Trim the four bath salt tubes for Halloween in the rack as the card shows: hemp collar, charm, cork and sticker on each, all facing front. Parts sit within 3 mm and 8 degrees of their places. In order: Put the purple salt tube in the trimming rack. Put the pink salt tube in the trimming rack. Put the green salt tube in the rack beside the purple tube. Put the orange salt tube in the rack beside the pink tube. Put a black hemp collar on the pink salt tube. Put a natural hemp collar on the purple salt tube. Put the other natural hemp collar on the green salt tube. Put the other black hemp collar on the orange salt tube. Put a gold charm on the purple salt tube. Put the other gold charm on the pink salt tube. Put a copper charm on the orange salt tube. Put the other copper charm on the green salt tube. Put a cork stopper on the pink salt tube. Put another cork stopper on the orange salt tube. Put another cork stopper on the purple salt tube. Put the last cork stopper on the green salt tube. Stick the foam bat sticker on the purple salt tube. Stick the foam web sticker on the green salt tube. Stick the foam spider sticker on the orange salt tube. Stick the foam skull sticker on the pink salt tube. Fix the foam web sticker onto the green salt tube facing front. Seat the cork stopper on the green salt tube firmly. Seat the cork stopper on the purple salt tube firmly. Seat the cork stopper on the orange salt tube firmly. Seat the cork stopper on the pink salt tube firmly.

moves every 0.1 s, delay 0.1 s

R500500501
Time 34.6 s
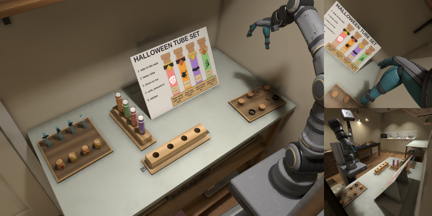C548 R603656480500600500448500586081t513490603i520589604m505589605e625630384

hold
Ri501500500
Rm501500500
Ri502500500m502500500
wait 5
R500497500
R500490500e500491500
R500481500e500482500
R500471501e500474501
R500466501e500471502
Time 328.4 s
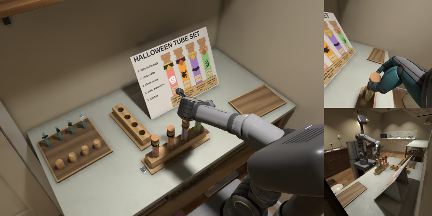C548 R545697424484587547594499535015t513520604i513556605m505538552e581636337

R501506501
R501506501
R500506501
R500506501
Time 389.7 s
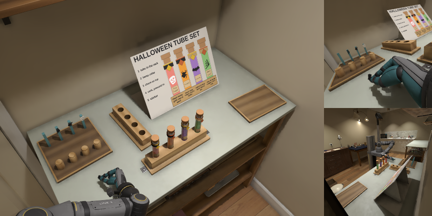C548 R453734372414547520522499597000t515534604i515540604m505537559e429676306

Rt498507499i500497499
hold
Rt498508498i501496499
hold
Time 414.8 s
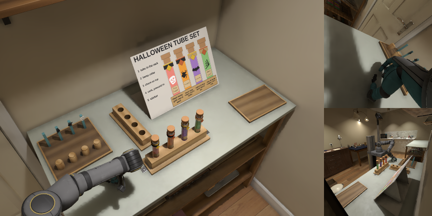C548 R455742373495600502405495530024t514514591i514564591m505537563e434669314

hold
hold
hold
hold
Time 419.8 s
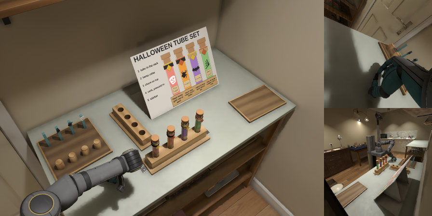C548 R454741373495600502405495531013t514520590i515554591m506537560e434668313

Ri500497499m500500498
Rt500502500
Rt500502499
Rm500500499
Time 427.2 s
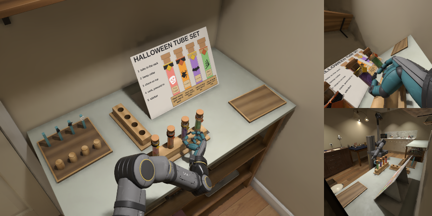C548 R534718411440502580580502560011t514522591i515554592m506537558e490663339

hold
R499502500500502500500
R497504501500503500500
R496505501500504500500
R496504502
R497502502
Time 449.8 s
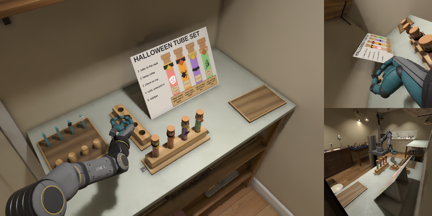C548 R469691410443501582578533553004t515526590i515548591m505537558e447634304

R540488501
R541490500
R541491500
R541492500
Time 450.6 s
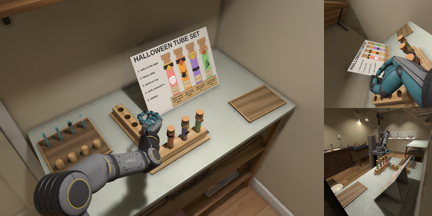C548 R493685411443501582578533554004t515526590i515548591m505537558e459631309

R540498502500500501500
R539499502
R540502502e518512516
R540504501501499500500
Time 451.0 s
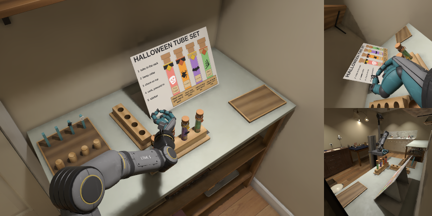C548 R505685411442501582577533554004t515526590i515548591m505537558e465633313

R539506501
R538508501
R538510502e529512513
R539512502
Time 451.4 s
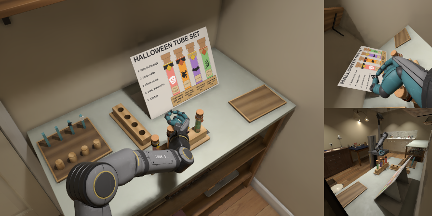C548 R517686412442500581577533555004t515526590i515548591m505537558e471637318

R539515502
R538518501
R537521501
R536522501500500500500
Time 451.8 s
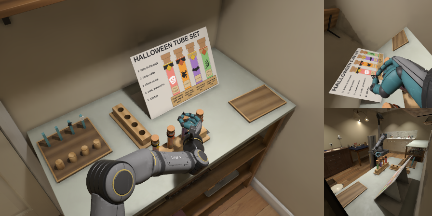C548 R527690412441500581577533555003t515526590i515548591m505537558e479642322

R534524502
R532525502
R528526503
R525528503
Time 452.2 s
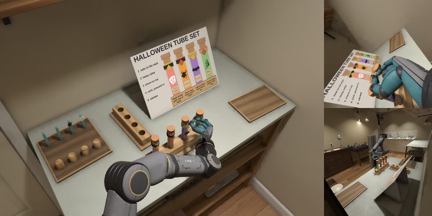C548 R538697413441500581576533556003t515526590i515548591m505537558e487650326

R524530504500500500500
R523532505e522535506
R520534507
R516534508
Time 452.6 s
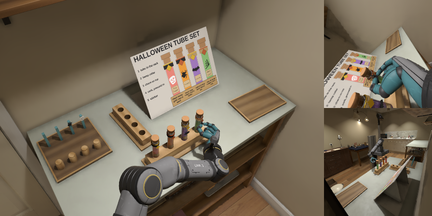C548 R546706414441500581576533556003t515526590i515548591m505537558e495659328

R510531510
R505526511
R502518509500500500500
hold
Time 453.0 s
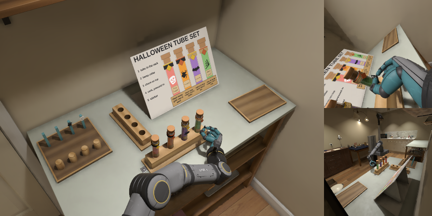C548 R550716417441500581576533556003t515526590i515548591m505537558e500669328

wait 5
R499499500
R498499500
hold
hold
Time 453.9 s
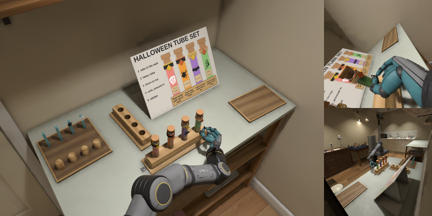C548 R550718418441500581576533556003t515526590i515548591m505537558e501671328

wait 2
R499500501499500500500
R497500503496501499500
R496500504495501498500
R495500505
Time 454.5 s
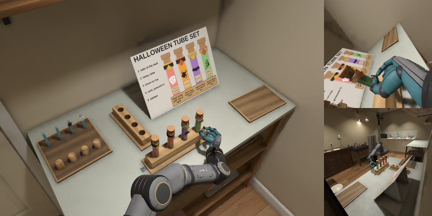C548 R550718418441500581576533556003t515526590i515548591m505537558e501671328

R494500506
R495500506499501499500
R495500506
R497500505
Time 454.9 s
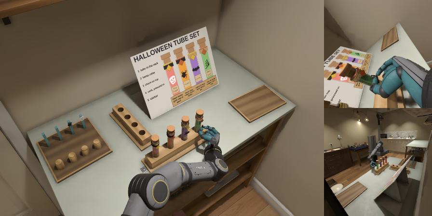C548 R548718420442504581577534554003t515526590i515548591m505537558e499670329

R497500505
R497500505
R497500504
R497499504
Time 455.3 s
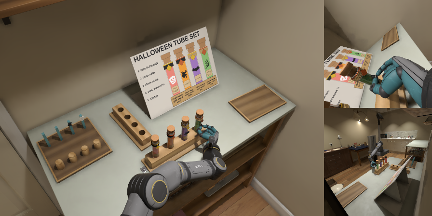C548 R547719422442505581578534553003t515526590i515548591m505537558e499670329

hold
R498499503
R498499502
hold
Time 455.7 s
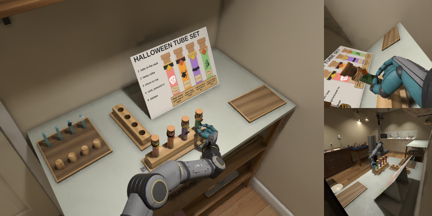C548 R547718423442505581578534553003t515526590i515548591m505537558e498671329

hold
R498499502
hold
R498500503
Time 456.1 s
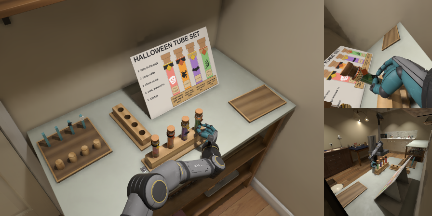C548 R547718423442505581578534553003t515526590i515548591m505537558e498671329

R499500500
hold
hold
hold
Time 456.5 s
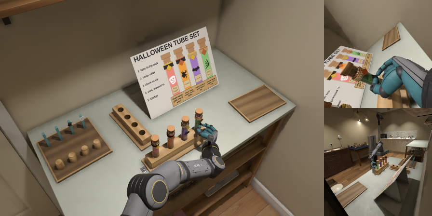C548 R547718423442505581578534553003t514526590i515548591m505537558e498671329

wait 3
R499500501
R498500502
R498500503
hold
hold
R497500503
hold
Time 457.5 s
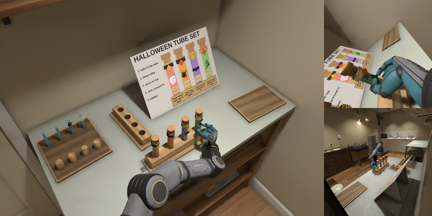C548 R547718423442505582578534553003t515526590i515548591m505537558e498671329

hold
hold
hold
hold
R497500503
hold
hold
hold
R499500501
hold
hold
hold
R499501501
hold
R498501501
R498501502
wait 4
R497500502
hold
R497500503
hold
hold
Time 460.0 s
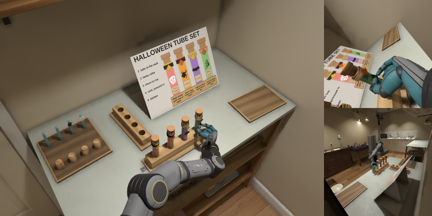C548 R547719423442505582578534553003t515526590i515548591m505537558e498671329

hold
hold
hold
hold
R497501503
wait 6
R497500502
R498500502
hold
hold
hold
R499500501
hold
hold
hold
R499500501
hold
hold
hold
Rt499502500i500498500
Rt500501500i500499500
Rt500499500i500501500
R499500501i500502500
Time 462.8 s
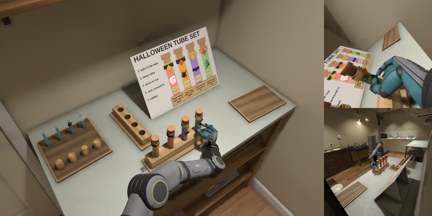C548 R547719423442505581578534553003t515526590i515548591m505537558e499671329

Rt500499500
hold
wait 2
Rt500496500i500503500
Rt499493502i499508500m500500502
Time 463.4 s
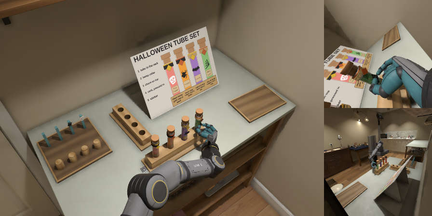C548 R546719423442505581578534553005t515525590i515550592m505537558e499671329

Rt499495501m500500503
Rt499499500m500500504
hold
Rm500500502
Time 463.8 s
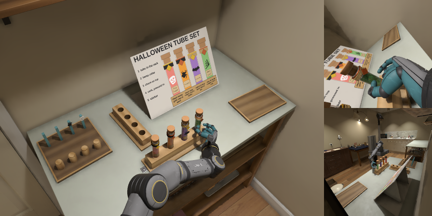C548 R547719423442505581578534553015t514520591i515557592m505536560e499671329

hold
hold
R499499499
R500499497
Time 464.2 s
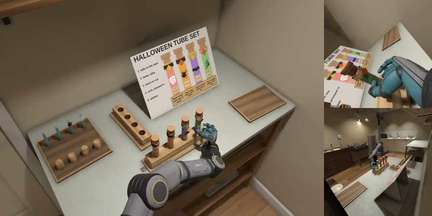C548 R547719423442505581578534553014t514521590i514558592m505536562e499671329

R502498495
R504497493
R506497492
R506496492
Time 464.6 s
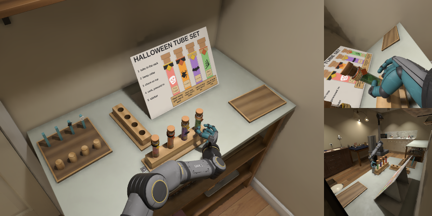C548 R547718422442505581578534553014t514521590i514558592m505536562e499670329

R505497494
R503497496
hold
hold
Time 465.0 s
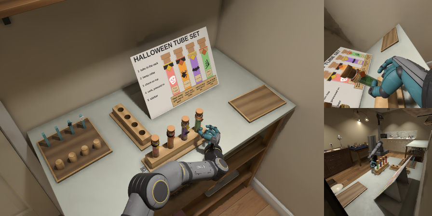C548 R549717420442505581578534553014t514521590i514558592m505536562e499669329

hold
R501499499
R509499495500502499500
R517498491501504497500
R523498490502509494500
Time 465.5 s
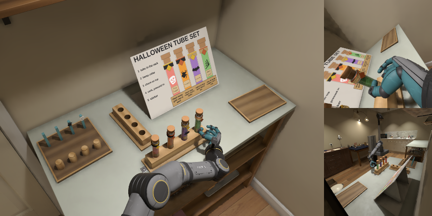C548 R550717419443505582578533553014t514521590i514558592m505536562e500669329

R523499493503514491500
R521500496504517489500
R517500499504519488500
R515500499504517489500
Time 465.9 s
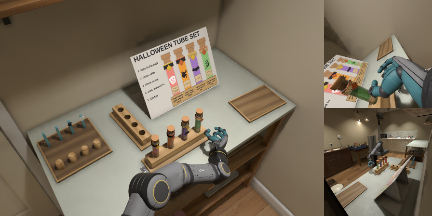C548 R557717417454507589587525543014t514521590i514558592m505536562e500668328

R513499499503515491500
R508500499502510494500
R504500500
hold
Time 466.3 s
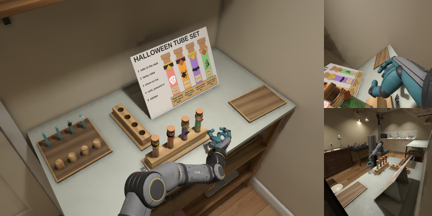C548 R562717417468507594594515531014t514521590i514558592m505536562e497668329

hold
hold
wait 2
R499499499 B500499500
R497499498 B500497500
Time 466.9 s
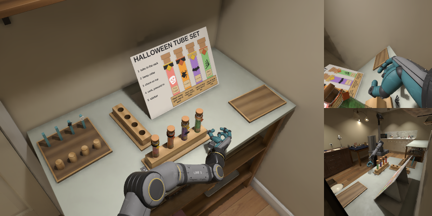C548 R562717417470507595595514529014t514521590i514558592m505536562e497669330

R496499498 B500496500
R494500497 B500495500
R493500496 B500494500
R491499494e490496502 B500492500
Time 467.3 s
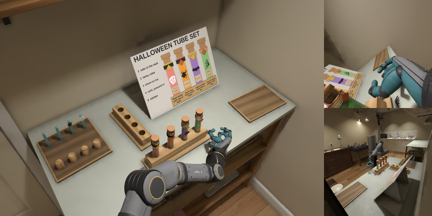C548 R562717417470507595595514529014t514521590i514558592m505536562e497668330

R490499494 B500490500
R489499493 B500489500
R487500492 B500488500
R486500491 B500488500
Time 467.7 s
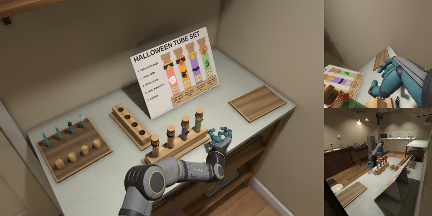C548 R563717418470507595595514529014t514521590i514558592m505536562e497666333

R485500490 B500487500
R484499489 B500486500
R483500489 B500484499
R482500488 B500483499
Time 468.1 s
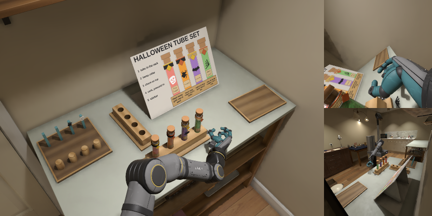C548 R563717418470507595595514529014t514521590i514558592m505536562e498663336

R482500488 B500483500
R481500487 B500483500
R480499487 B500482500
R479500486e484491499 B500482500
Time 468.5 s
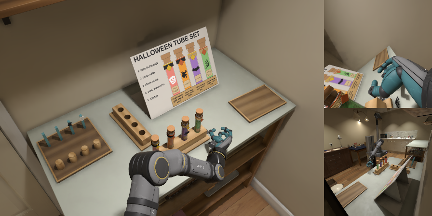C548 R563717417470507595595514529014t514521590i514558592m505536562e500660339

R479500487 B500481500
R479500486 B500481500
R480499486 B500481499
R480500486 B500482500
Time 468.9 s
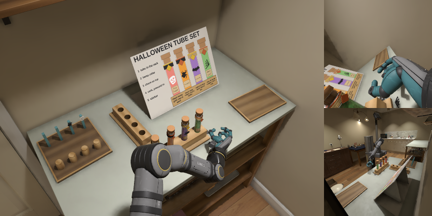C548 R563717418470507595595514529014t514521590i514558592m505536562e501657343

R479500486 B500482500
R479500486 B500482500
R480500487 B500482499
R480499487 B500482500
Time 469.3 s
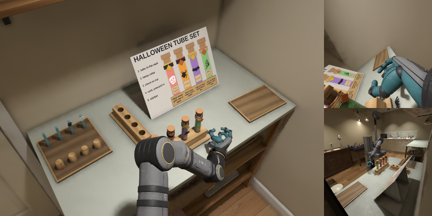C548 R563717417470507595595514528014t514521590i514558592m505536562e503654346

R481499487e486494497 B500483500
R482500488 B500484500
R483500488 B500485499
R483499489 B500486500
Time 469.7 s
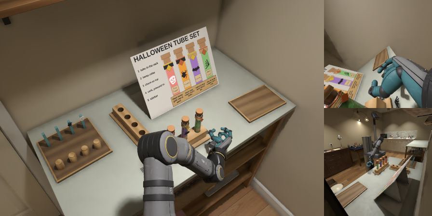C548 R563717417470507595595514528014t514521590i514558592m505536562e505651349

R484500490 B500487500
R485499491 B500487500
R487500491 B500488500
R488500492 B500490500
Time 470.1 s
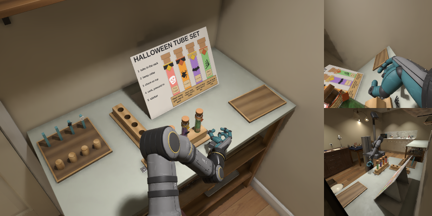C548 R562717417470507595595514528014t514521590i514558592m505536562e507650351

R489500493 B500491500
R490500493 B500492500
R492500495 B500493500
R494500496 B500495500
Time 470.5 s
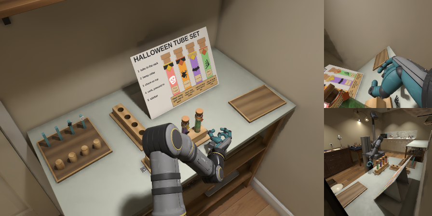C548 R562717417470507595595514528014t514521590i514558592m505536562e508648352

R495499497 B500497500
R496499498 B500498500
hold
hold
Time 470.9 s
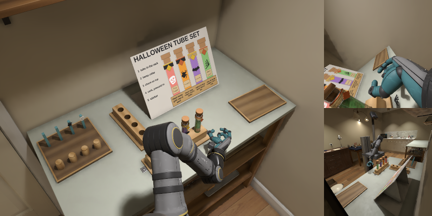C548 R562717416470507595595514529014t514521590i514558592m505536562e508647353

hold
R499502501498496497500
R500504503496491495500
R501507504494486491500
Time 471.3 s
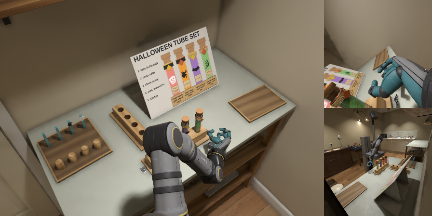C548 R561717416469508595595513530014t514521590i514558592m505536562e508647353

R501510505493482489500
R501512505492480488500
R501513505491479487500
R502513505491478487500
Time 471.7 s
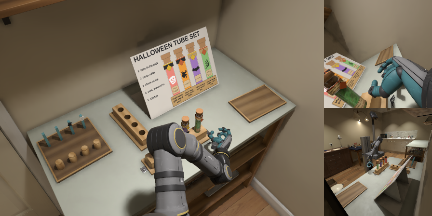C548 R561720418454519587589506545014t514521590i514558592m505536562e511651355

R501512506491478487500e509521509
R501512507491478487500
R500512508491478487500
R500512507491478487500
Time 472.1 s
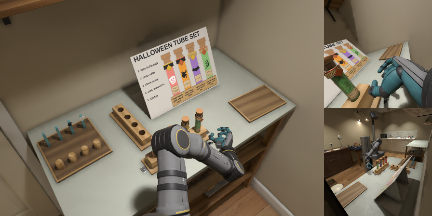C548 R561724419440534572577500564014t514521590i514558592m505536562e514657358

R501512507491479487500
R500512507491479487500
R500512507491479487500
R500513506491480487500
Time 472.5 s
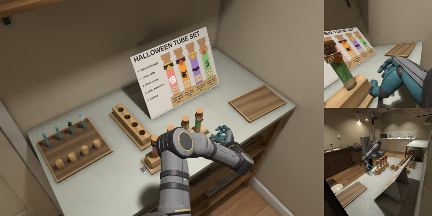C548 R561729421431548554560497580014t514521590i514558592m505536562e517662359

R500515506492482489500
R500518504494487491500e506519503
R500520503496491494500e506520503
R500520501
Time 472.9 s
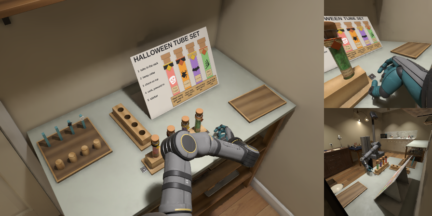C548 R561734422429560537544498590014t514521590i514558592m505536562e520668360

R499519500
R499514500
hold
hold
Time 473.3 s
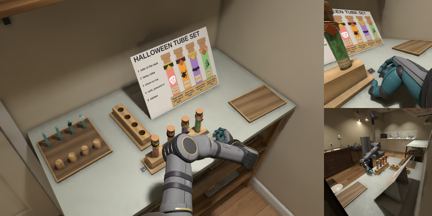C548 R561739422429562534542498591014t514521590i514558592m505536562e521672361

hold
R500500500
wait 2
R500501501
R500502501
R500503501
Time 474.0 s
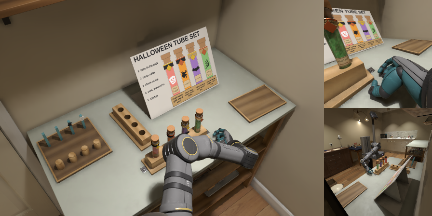C548 R561740422429562534542498591014t514521590i514558592m505536562e521673361

R500504500
R499504500
hold
R499503500
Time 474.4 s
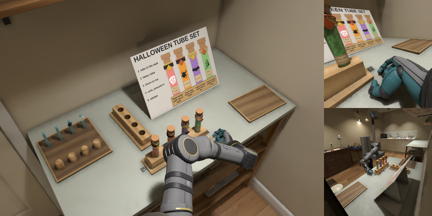C548 R561741422429562534542498591014t514521590i514558592m505536562e522673361

hold
R500502500
hold
R500502501
